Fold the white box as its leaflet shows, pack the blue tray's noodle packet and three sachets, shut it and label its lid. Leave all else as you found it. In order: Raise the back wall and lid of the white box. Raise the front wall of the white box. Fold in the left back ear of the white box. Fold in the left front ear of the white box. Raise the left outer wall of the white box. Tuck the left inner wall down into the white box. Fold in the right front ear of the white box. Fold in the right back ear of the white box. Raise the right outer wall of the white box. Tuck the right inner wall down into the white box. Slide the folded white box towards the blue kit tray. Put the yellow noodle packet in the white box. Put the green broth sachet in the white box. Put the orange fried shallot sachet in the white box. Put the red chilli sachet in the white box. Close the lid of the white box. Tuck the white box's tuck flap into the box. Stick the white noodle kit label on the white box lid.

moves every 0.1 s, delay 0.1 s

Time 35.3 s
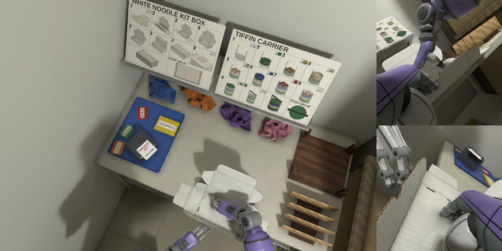C567 R538879299499600504417497556096t511485622i521605625m501609624r488604622e574835215 L508880270540585533434552445096t515513623i521393623m504391624r488393622e397851234

Rt504515505i500494502m503497501 L511483525485502519500
Rt504532506i500485504m503491502 L513492528487502517500
Rt505548504i500476504m503486502 L513500528489501515500r498491497e538496539
Rm503486502 L509502520492500510500
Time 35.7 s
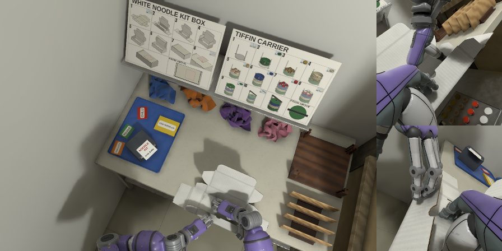C567 R538879299499600503417498556096t510490623i520600626m501608624r488604622e574835215 L512874281513599510423517438096t515513623i521393623m504392624r487394621e412851257

Rt505538502i500483502m502488502 L503500509r498491497
Rt505521502i500492501 L491486504500500497500
Rt505507501i500499500m501501500 L480469505502500493500r497488497
Rt505500500i500503499m500503500 L467468512496500496500r498494498
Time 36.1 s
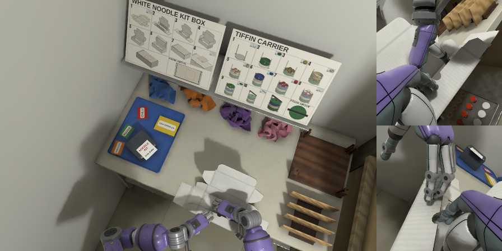C567 R538878298500600501417499555074t510505627i520592628m504596626r488604622e574834216 L511869284512599508423514437096t515513623i521393623m504393624r486386619e416850264

R499516497t504497500i500505499m500505500 L458475522489500501500r501504502
Rt505495500i501507499m500505500 L455481528485500504500r502508503
Rt505493499i501508499 L456483531484500505500
Rt505492499i501508498m500502500 L464486538482499506500r501504501
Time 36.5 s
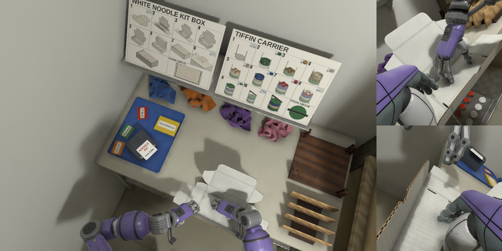C567 R538878299500600502416499555079t510503626i520593628m504600626r488604622e574835216 L495860291511599495423506436096t515513623i521393623m504393624r486387620e399835269

Rt505493499i500504499m500503500 L476491547481498507500
Rt505493499 L492498554481497507500r500501500
Rt505493499i500504499m500504501 L506505556482497507500
L513508554483498508500
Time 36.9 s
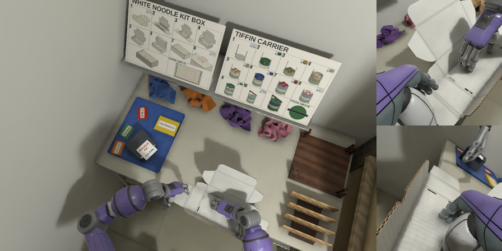C567 R537879299500600502416499555086t511499626i521601626m504599625r488604622e574835216 L484856312503594465426478436096t515513623i521393623m504393624r487392621e399825278

Rt504493499 L515509552484498508500
Rt504494499m500504501 L511507535490498505500
Rt504494499 L505504514
L501502503
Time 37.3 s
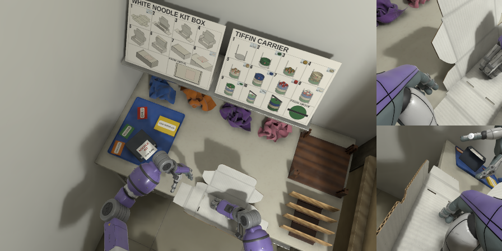C567 R537879299500600502416499555088t511497625i521602625m504599625r488604622e574835216 L488858329497585447430460441096t515513623i521393623m504393624r487392621e421825290

L501501501500500501500
Rt504494499i500501500 L501501501500500501500
hold
Le504507497
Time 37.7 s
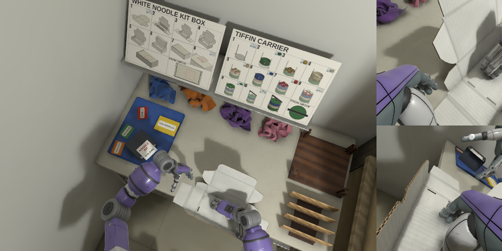C567 R537879299499600502416498555089t511497625i521602625m504599625r488604622e574835216 L488858329496585447431459440096t515513623i521393623m504393624r487392621e422824290

Le513516493
Le520522491
Le524522490
Le526520490
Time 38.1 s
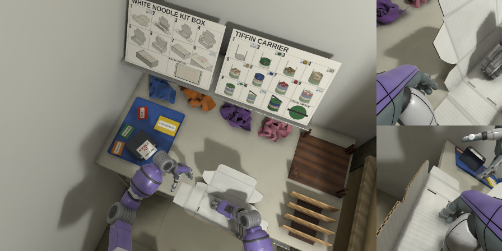C567 R537879299499600502416498555090t511496625i521602626m504599625r488604622e574835216 L488858329496585447431460440096t515513623i521393623m504393624r487392621e426830288

Le528517490
Le530515490
Le531512490
Le530509491
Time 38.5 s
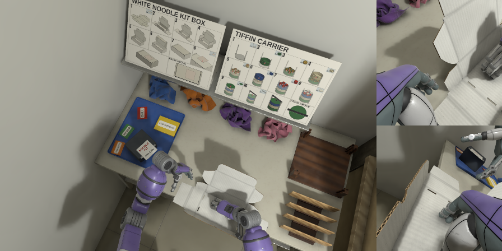C567 R537879299499600502416498555090t511496625i521602626m504600625r488604622e574835216 L488858329497585447431460440096t515513623i521393623m504393624r487392621e438838284

hold
Le508501498
hold
hold
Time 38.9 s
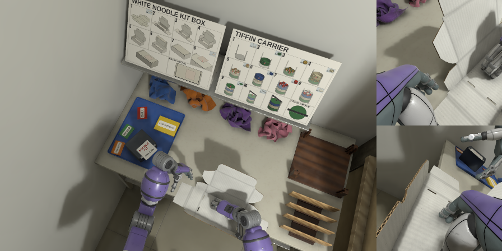C567 R537879299499600502416498555090t511496625i521602626m504599625r488604622e574835216 L488858329496585447431460440096t515513623i521393623m504393624r487392621e447840281

L501501501
L502503501
L507516505e495500501
L513528508e496499502
L520527503
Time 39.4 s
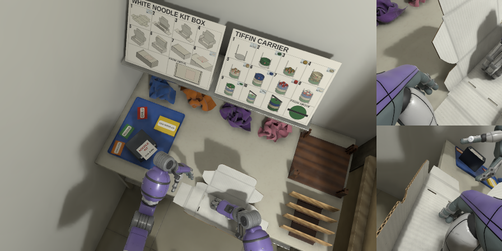C567 R537879299499600502416498555090t511496625i521602626m504600625r488604622e574835216 L489861330496585447431459440096t515513623i521393623m504393624r487392621e446840281

L525519494
L520511481500500500500
L512504472e495516484
L507499467e485515485
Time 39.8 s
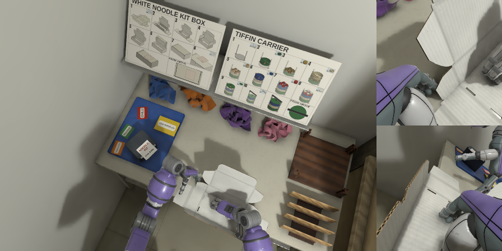C567 R537879299499600502416498555090t511495625i521602626m504600625r488604622e574835216 L498869327495585447431459441096t515513623i521393623m504393624r487392621e449843279

L509498465e482511489
L519499471e489504496
L524500480i502500501e498499501
L498497495e482494507
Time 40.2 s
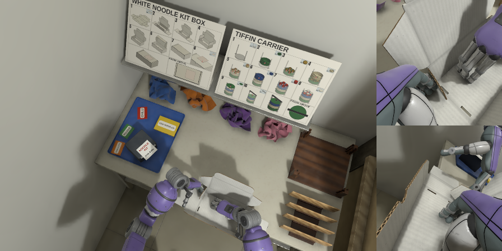C567 R537879299499600502416498555091t511495625i521602626m504599625r488604622e574835216 L503869313496585448431459440096t515513623i519393623m504393624r487392621e443847274

L466495506500499499500i503499500e456491509
L455495508505494497500i501500500e448497497
L461495505511487495500
L474497500516480493500i499500500
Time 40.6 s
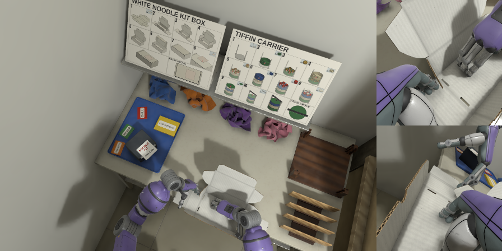C567 R537879299499600502416498555091t511495625i521602626m504600625r488604622e574835216 L496867312497586449432461438096t515513623i522393624m504393624r487392621e428845275

L484500496520476492500
L489501494522474492500
L491501494522474492500
L491502494522474491500
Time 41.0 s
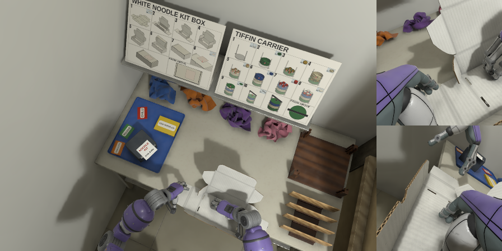C567 R537879299499600502416498555091t511495625i521602626m504600625r488604622e574835216 L486866312522596481457492410096t515513623i521393624m504393624r487392621e413852257

L492504494522474491500
L498509494520477493500
L506514493516481494500
L519511491510488497500e525509466
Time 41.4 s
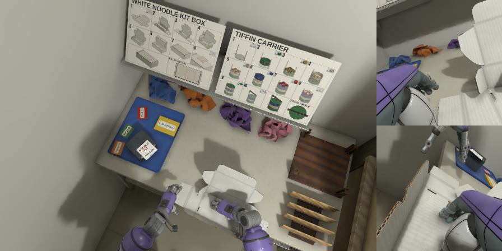C567 R537879299499600502416498555091t511495625i521602626m504600625r488604622e574835216 L483868310533592522493526404096t515513623i521393624m504393624r487392621e414860230

L529506494e521506497
L530503507e519505519
L527501519e516503531
L528499520e520502530
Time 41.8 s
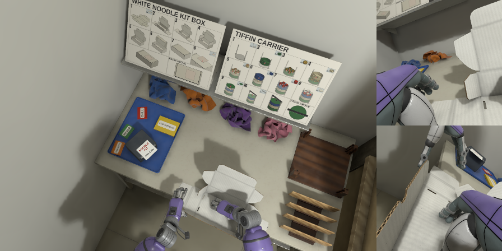C567 R537879299499600502416498555091t511495625i521602626m504600625r488604622e574835216 L493870310533588534504534406096t515513623i521393624m504393624r487392621e424863225

L531498514e521501527
L532498502e516500523
L527499495t504500500e512499515
L499499506t507500500e494497510
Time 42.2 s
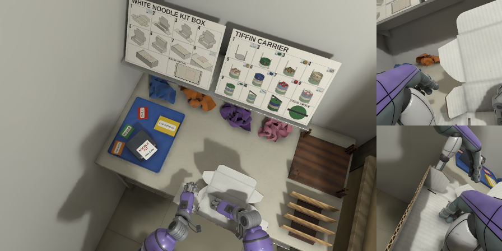C567 R537879299499600502416498555091t511495625i521602626m504600625r488604622e574835216 L506869315532588533504534406096t510513622i521393624m504393624r487392621e432863237

L470499518500501500500t506502500e471494509
L456500509503503502500t502502500e454491499
L459503489507506504500t499501500
L468506468510509507500
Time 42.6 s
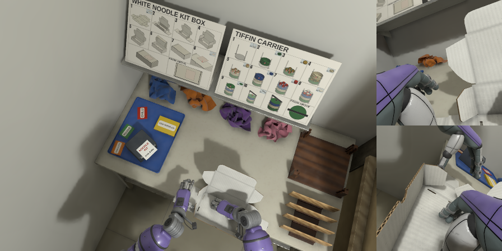C567 R537879299499600502416498555091t512495625i521602626m504600625r488604622e574835216 L497869318532588534502536407096t517514623i521393624m504393624r487392621e422861240

L477509454511511508500t498499500
L482513450513511508500e460482452
L486518452515510508500e467479455
L493525460516507506500e484484454
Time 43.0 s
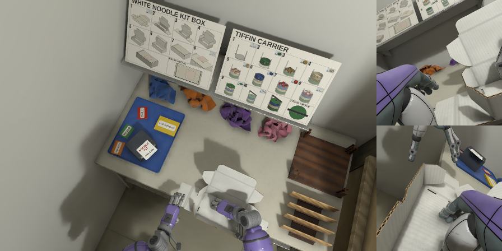C567 R537879299499600502416498555091t511495625i521602626m504600625r488604622e574835216 L485872300528585545483550415096t515513623i521393624m504393624r487392621e401854222

L499533467516506505500e501492454
L504538476514504503500e509499468
L505540490510502500500e511505491
L505541501507501498500e511509508
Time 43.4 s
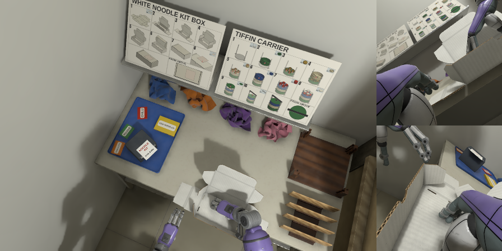C567 R537879299499600502416498555091t511495625i521602626m504600625r488604622e574835216 L484884286527575561472567431096t515513622i521393624m504393624r487392621e399850205

L505540506505500498500
L508531513504500498500
L512516524
L512499526
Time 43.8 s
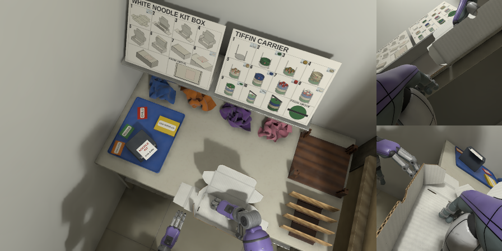C567 R537879299499600502416498555091t511495625i521602626m504600625r488604622e574835216 L486900288529568568473574438096t515513622i521393624m504393624r487392621e404855211

L506483515500500500500
L501473504498501501500
L500469501495502503500m500499500
L501471501492504504500e488493500
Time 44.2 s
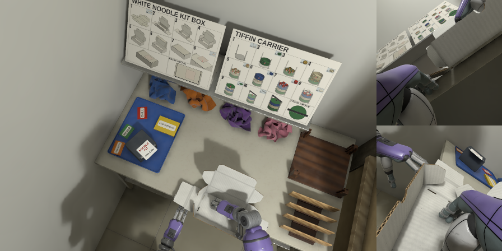C567 R537879299499600502416498555091t511495625i521602626m504600625r488604622e574835216 L489895295529568567473573437096t515513622i521393624m504394625r487392621e407856212

L502475503489508506500m501497500e476490527
L504478505487511507500m501497500e470486551
L505481506486514509500i500496499m500499500e470480568
L506482507485517511500e474471579
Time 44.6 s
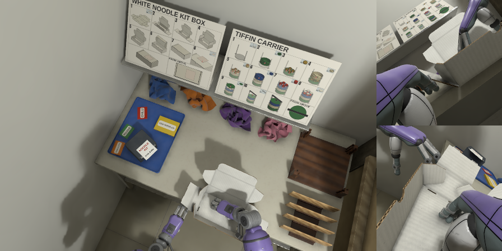C567 R537879299499600502416498555091t511495625i521602626m504600625r488604622e574835216 L490884295530580552460560431096t515513622i521396625m504392625r487392621e398852222

L506483508485518512500i501496499m500501500e482463580
L507484510486520513500m500501500
L508487512488520513500
L510487514489521513500
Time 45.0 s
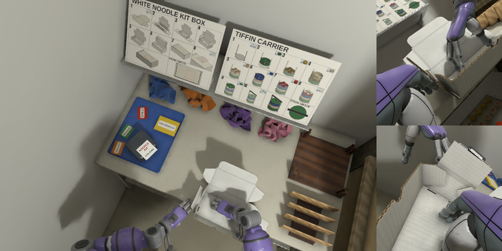C567 R537879299499600502416498555092t512494625i521602626m504600625r488604622e574835216 L492877297526593526434537435096t515513622i521393624m504392625r487392621e390837254

L508491511492514509500
L504495506496506503500
Li503495498
Li503494498
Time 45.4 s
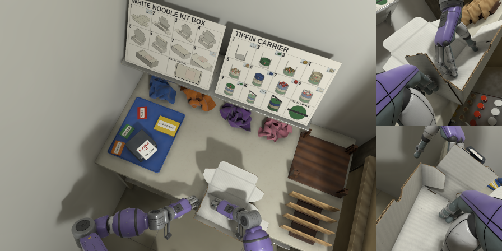C567 R537879299499600502416498555092t512494625i521602626m504600625r488604622e574835216 L494873301517598511418520447096t515513622i519395624m504392625r487392621e392827270

Lt500501499i504492497m500499499r500499499
L501505504492499497500t500508496i504486493m500493496r500493496
L501510509482497492500t500512493i504479486m500487492r500492495
L501512513477496489500t501516491i504477482m500487491r500484489
